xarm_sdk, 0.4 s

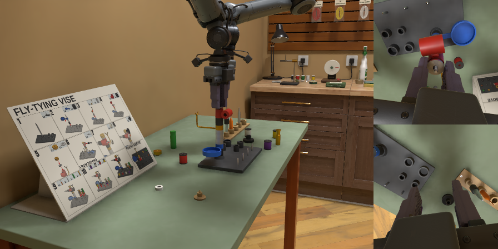R 330 -357 207, 11 8 -99, 59 -81 0, 48. L 300 -192 199, 0 0 -100, 51 86 0, 25. Base. Camera 58 954 424, 29 -93 -24, -96 -29 -3
right.set_servo_cartesian([329.8, -356.9, 207.3, -179.9, -7.7, 36.3])
right.set_gripper_position(430)
left.set_servo_cartesian([300.4, -192.1, 198.7, 179.9, 0.1, 149.4])
left.set_gripper_position(222)
base.move(0.0, 0.0, 0.0)

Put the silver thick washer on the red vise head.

right.set_servo_cartesian([329.9, -356.7, 207.5, -179.9, -7.7, 36.3])
left.set_servo_cartesian([300.7, -191.9, 195.0, 179.9, 0.1, 149.4])
left.set_gripper_position(0)
